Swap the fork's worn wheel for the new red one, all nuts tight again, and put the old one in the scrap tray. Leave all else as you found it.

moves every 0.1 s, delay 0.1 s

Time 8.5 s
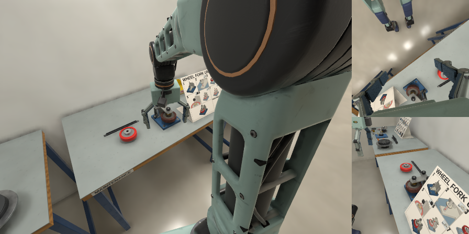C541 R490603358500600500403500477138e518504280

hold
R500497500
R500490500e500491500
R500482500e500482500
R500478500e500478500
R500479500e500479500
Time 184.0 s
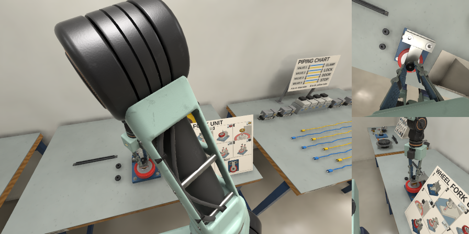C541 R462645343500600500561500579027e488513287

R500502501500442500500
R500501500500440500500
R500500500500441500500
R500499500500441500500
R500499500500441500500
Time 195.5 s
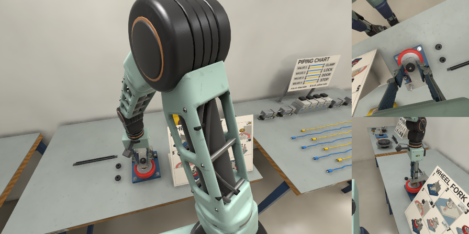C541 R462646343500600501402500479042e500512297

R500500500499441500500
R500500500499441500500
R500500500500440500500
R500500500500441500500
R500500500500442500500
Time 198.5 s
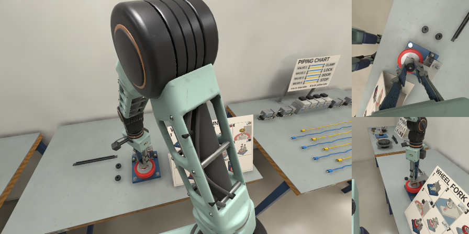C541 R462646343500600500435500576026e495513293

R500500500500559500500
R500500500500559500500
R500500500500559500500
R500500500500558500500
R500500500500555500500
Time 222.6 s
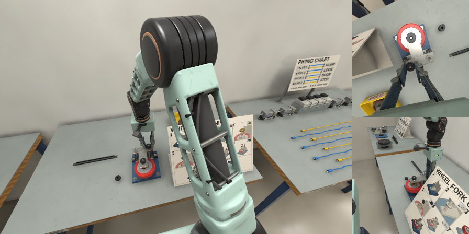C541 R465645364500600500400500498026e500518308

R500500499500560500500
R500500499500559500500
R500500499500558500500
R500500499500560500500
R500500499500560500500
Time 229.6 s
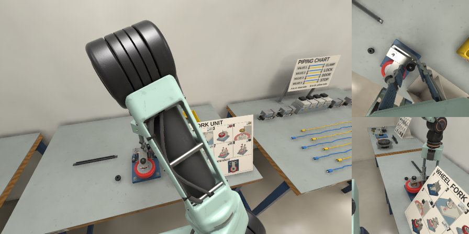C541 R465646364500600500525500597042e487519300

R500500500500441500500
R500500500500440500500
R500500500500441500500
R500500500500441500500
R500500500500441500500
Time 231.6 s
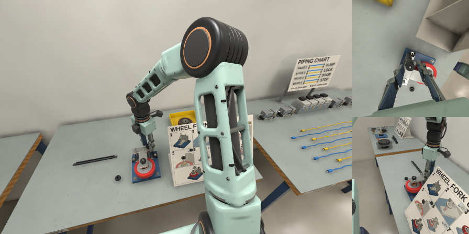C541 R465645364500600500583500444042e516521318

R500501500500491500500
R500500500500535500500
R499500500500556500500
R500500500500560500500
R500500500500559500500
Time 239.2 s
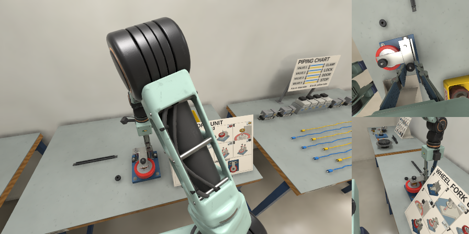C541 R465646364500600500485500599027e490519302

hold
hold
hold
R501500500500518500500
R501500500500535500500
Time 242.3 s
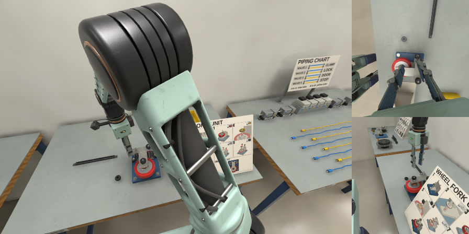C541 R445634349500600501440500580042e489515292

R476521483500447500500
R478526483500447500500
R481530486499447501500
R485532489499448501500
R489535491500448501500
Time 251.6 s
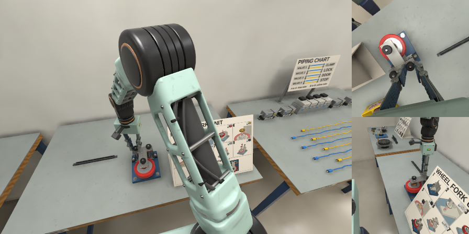C541 R449645361500600500401500514026e493520307

R500502499499559500500
R500502499499558500500
R500502499500557500500
R500502499500558499500
R500502499500558499500
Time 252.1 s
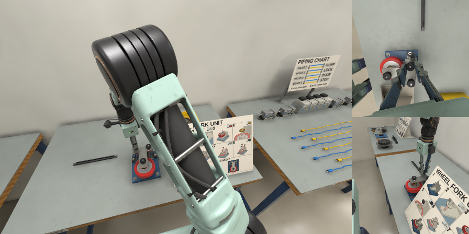C541 R449645361499600500467500594026e486521302

R500502499500558500500
R500502499500558500500
R500502500499553499500
R500502500499533500500
R500502500500512500500
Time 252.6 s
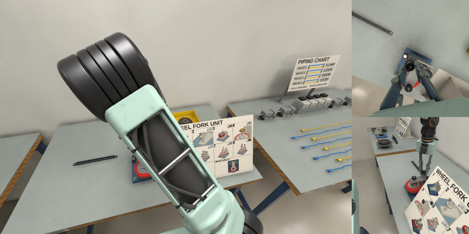C541 R449645360500600500563500578026e478523296

hold
hold
R500500500
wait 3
R500501500500475500516
R500502500500450500500
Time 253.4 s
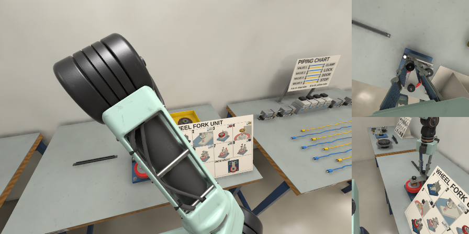C541 R449645360500600500566500575026e478523295

R500502500500441500500
R500500500500441500500
R500499500500441500500
R500500500500440500500
R500500500500441500500
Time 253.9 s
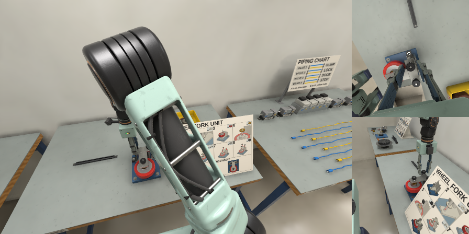C541 R450645360500600500470500595042e484521301

R500500500499441500500
R500500500499442500500
R500500500500440501500
R500500500500441501500
R500500501500442500500
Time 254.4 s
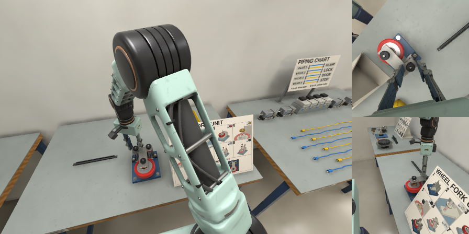C541 R449645360500600500401500513042e492520306

R500501501500442500500
R500500500500441500500
R500500500500440500500
R500500500500441500500
R500500500500441500500
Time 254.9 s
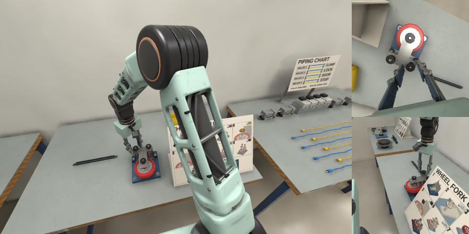C541 R449645361500600500445500417042e499521312

R500500499500442500500
R500500499500441500500
R500500500500441500500
R500500500500441500500
R500501500500441500500
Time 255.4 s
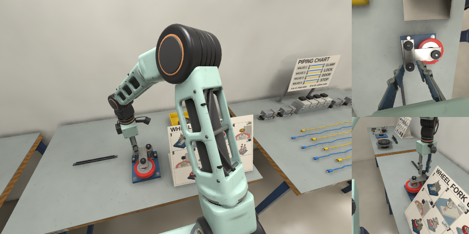C541 R449645360500600500551500414042e506523318

R500501500500441500500
R500500501500450500473
R500500500500491500500
R500500500500535500500
R499500499500556500500
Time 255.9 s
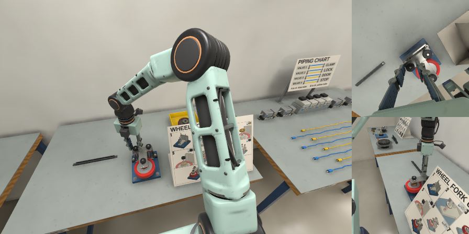C541 R449645360500600500597500477031e511526323

R500500499500559500500
R500500499500560500500
R500500499500559500500
R500500499500559500500
R500500500499559500500
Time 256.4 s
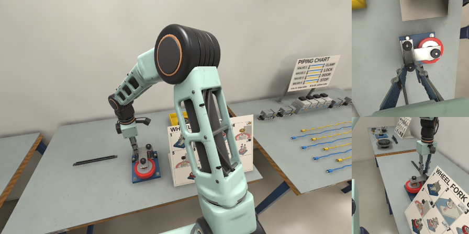C541 R449645360500600500525500403026e504522316

R500500500499559500500
R500500500500559500500
R500500500500559500500
R500500500500560500500
R500500500500560500500
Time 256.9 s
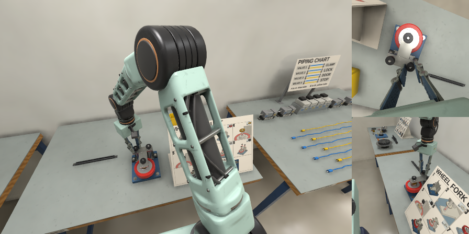C541 R449646360500600500424500435026e497521310

R500500500500559500500
R500500500500559500500
R500500500500558500500
R500500500500559500500
R500500500500559500500
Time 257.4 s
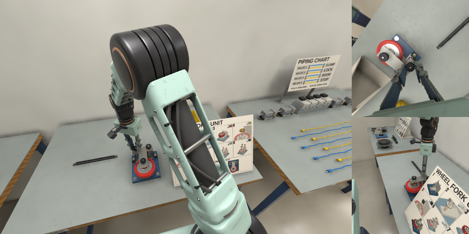C541 R449646360500600500409500541026e489521305

R500500500500560500500
R500500499500559500500
R500500499500559500500
R500500500500560500500
R501500500500558500500
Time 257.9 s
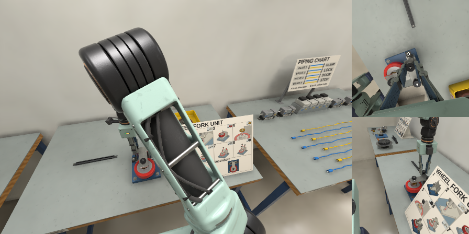C541 R449646360500600500498500600026e482522299

R501500500500554500500
R501499500500534500500
hold
hold
R500499500500500500500
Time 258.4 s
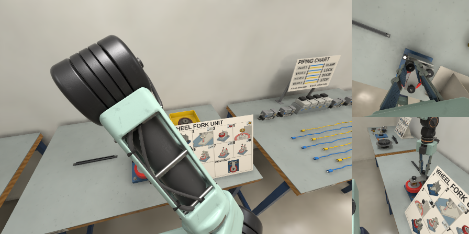C541 R449646360500600500566500575026e477523295

hold
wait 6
R501499500500475500516
R500499500500450500500
R500499500500441500500
R500500499500441500500
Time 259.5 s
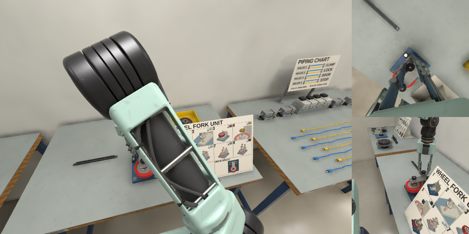C541 R449645360500600500525500597041e479522297

R500500499500441500500
R500500500499440500500
R500500500499441500500
R500500500500441500500
R500500500500441500500
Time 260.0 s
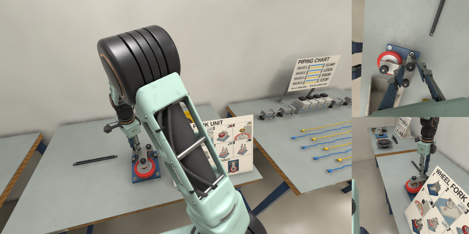C541 R449645360500600500423500564042e487521303

R500500500500441500500
R500500500500440500500
R500500500500440501500
R500500500499442500500
R500500500500441500500
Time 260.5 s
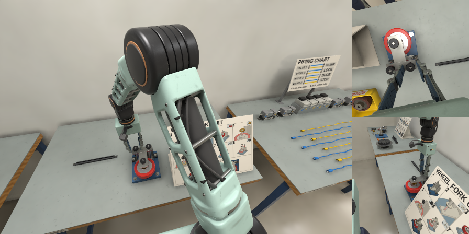C541 R449645360500600500409500459042e494520308

R500500500500441500500
R500500500500442500500
R500500500500441500500
R500500500499440500500
R500500500499441500500
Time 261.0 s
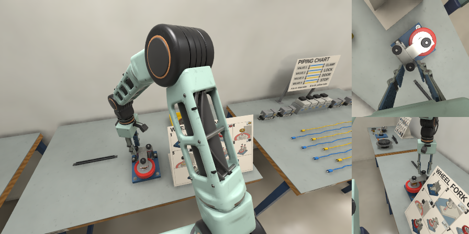C541 R449645360500600500498500400042e501521314

R500500500500442500500
R500500500500442500500
R500500500500441500500
R500500501500441501500
R500500500500449501473
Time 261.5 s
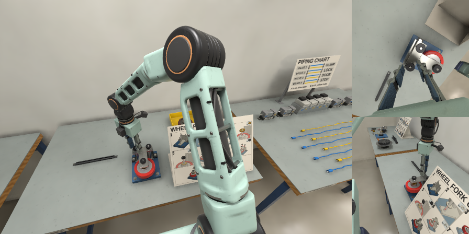C541 R449645360500600500588500453042e508524320

R500501499500490500500
R500501500500535500500
R499500500500556500500
R500499500500559500500
R500499500500559500500
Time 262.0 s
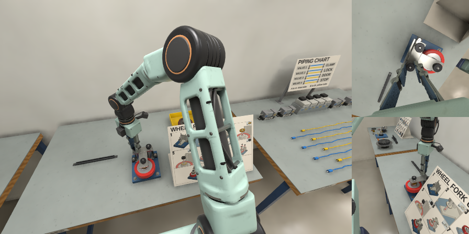C541 R449646360500600500572500431026e508524320

R500499500500559500500
R500499500500560500500
R500499500500560500500
R500499500500560500500
R500499500500559500500
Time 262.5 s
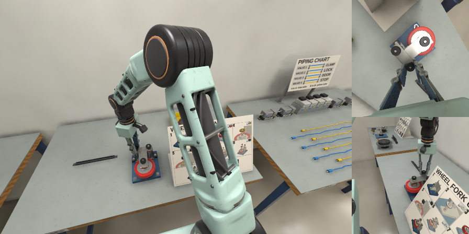C541 R449646360500600500470500405026e500521314

R500499500499559500500
R500499500499560500500
R500499499500560500500
R500500499500558500500
R500500499500559500500
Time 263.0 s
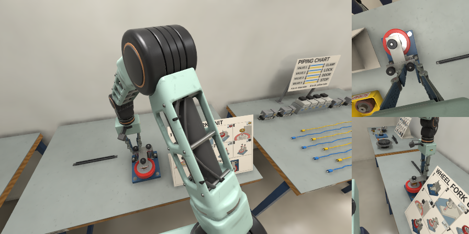C541 R449646360500600500401500487026e493521308

R500500499500559500500
R500499499500559500500
R500499499500559500500
R500499499500559500500
R500499499500558499500
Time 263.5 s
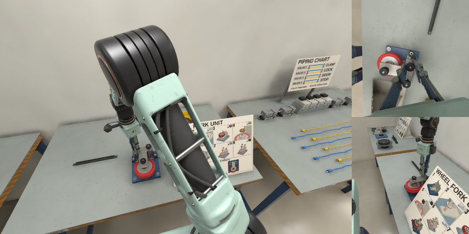C541 R450646360500600500445500584026e486521302

R499500500500558499500
R499500500500560500500
R500500500500559500500e489503492
R500500500500554500500
R500499500500534500500
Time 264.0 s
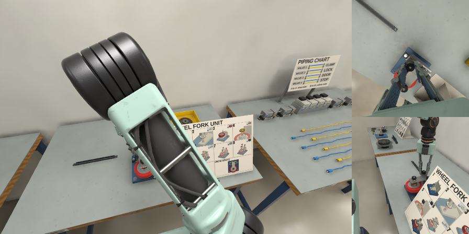C541 R449646360500600500551500586026e479523297

hold
hold
hold
R500499500500475500516
R500499500500450500500
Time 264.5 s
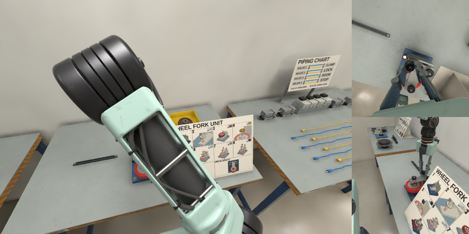C541 R449646360500600500562500578026e477523296

R500500500500442500500
R500501500500441500500
R500500500500441500500
R501500500499441500500
R500500500499440500500
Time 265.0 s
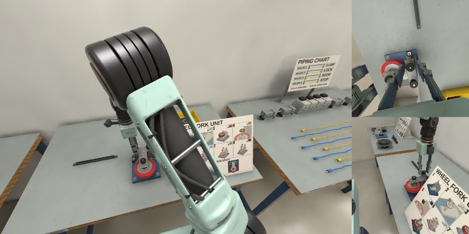C541 R449646360500600500459500591042e484521301

R500500500500441500500
R500500500500441501500
R500500500500442501500
R500500501500442500500
R500499500500440500500
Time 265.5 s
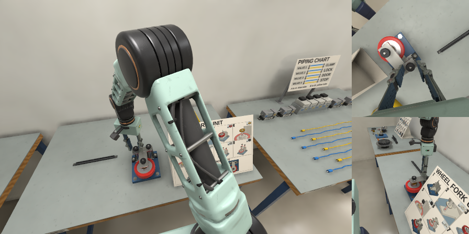C541 R449646360500600500400500503042e491521306

R500500500500440500500
R500500500500441500500
R500500500500442500500
R500500500500441500500
R501501500500440500500
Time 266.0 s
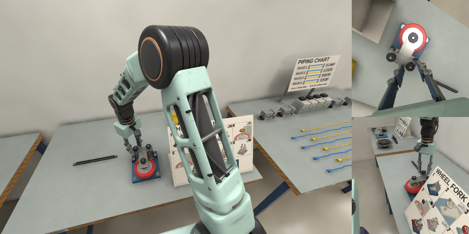C541 R449646361500600500454500411042e499521312

R500501500500442500500
R500500500500442500500
R500500500500442500500
R500500500500441500500
R500500500500440500500
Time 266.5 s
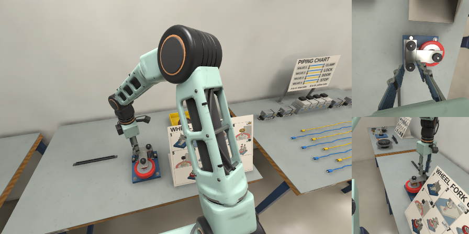C541 R449646361500600500560500420042e506523318

R500500500500441500500
R500500500500449500473
R500500500500491500500
R500500499500535500500
R499500499500556500500
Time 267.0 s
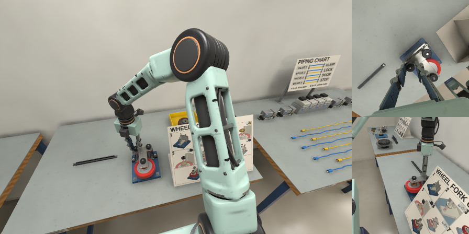C541 R449646360500600500595500469026e511526323

R500500499500560500500
R500500499500561500500
R499500499500560500500
R499500500500559500500
R499500500500559500500
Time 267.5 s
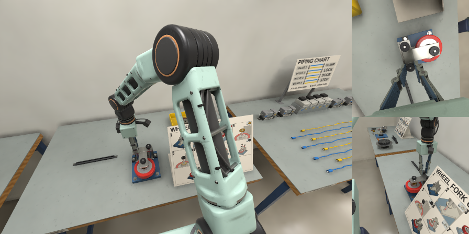C541 R449646360500600500513500401025e504522317

R499500500500559500500
R499500500500560500500
R499500500500560500500
R499500501500559500500
R499500501500559500500
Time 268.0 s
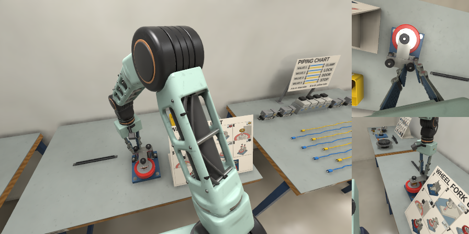C541 R449646360500600500416500445025e496521311

R500500501500559500500
R500500501500559500500
R500500501500559500500
R500500501500559500500
R501500501500560500500
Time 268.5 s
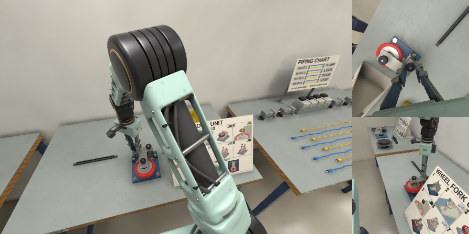C541 R449646360500600500414500551025e489521305

R501500501500560500500
R501500500500559499500
R501500500500558499500
R501500500500560499500
R501500500500559499500
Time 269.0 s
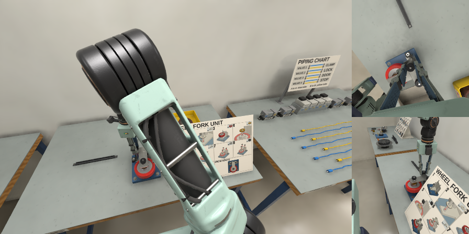C541 R449646360499600500508500600025e482522299

R501500499500555499500
R501500499500535499500
hold
hold
hold
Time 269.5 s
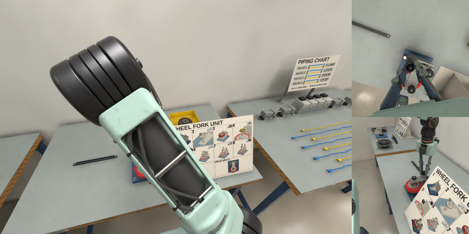C541 R449646360500600500567500575025e476524295

R501500499499475500516
R501500499499450500500
R501500499500440500500
R500500500500441500500
R499500500500439500500
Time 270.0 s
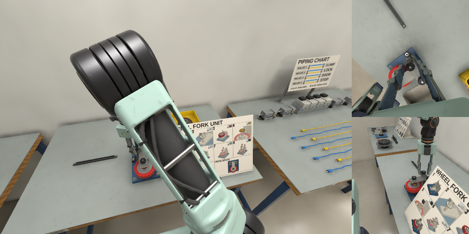C541 R450646360500600500502500600042e481522298

R500499501500441500500
R500499500500441500500
R500500500500442500500
R500500500500442500500
R500500500500441500500
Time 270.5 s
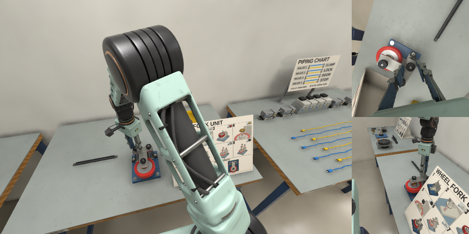C541 R450646360500600500411500545042e488521304

R500500500499442500500
R500500500499441500500
R500500500500442501500
R500500500500440501500
R500500500500440500500
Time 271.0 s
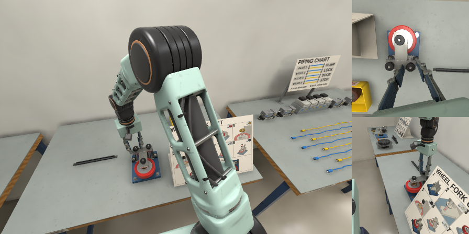C541 R449646360500600500420500440042e495521310

R500500500500441500500
R500500500500441500500
R500500500500441500500
R500500500500441500500
R500500500500441500500
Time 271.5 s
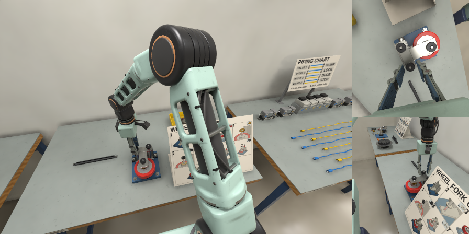C541 R449646360500600500531500405042e504522317

R500500500500442500500
R500501500500441500500
R500501500500440500500
R500500500500449500473
R500500500500491500500
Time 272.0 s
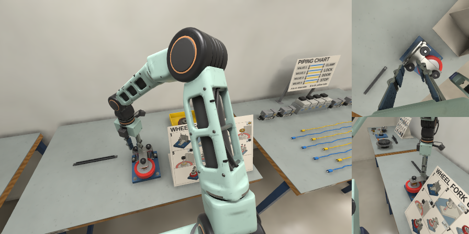C541 R449646360500600500596500473042e510525322

R500500500500535500500
R499500499500555500500
R500500499500560500500
R500500499500559500500
R500500499500559500500
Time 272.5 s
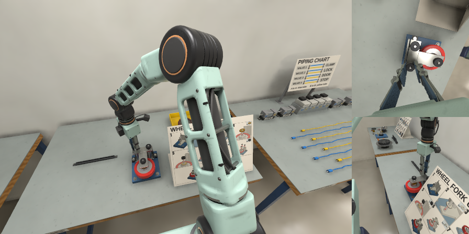C541 R449646360500600500555500416026e506523319

R500500499500558500500
R500500500499559500500
R500500500499560500500
R500500500500559500500
R500500500500559500500
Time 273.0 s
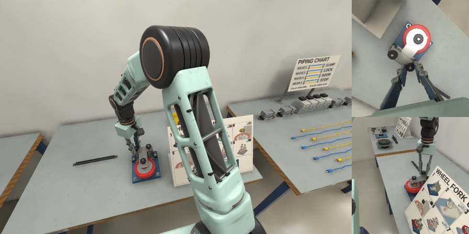C541 R449646360500600500440500420026e498521312

R500500500500560500500
R500500500500559500500
R500500500500559500500
R500500500500559500500
R500500500500559500500
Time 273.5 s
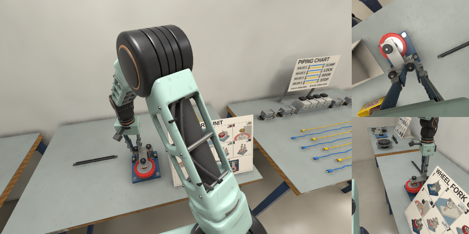C541 R449646360500600500400500509026e492521307

R500500500500559500500
R500500500500559500500
R500500500500559500500
R500500500500556500500
R500500500500492500500
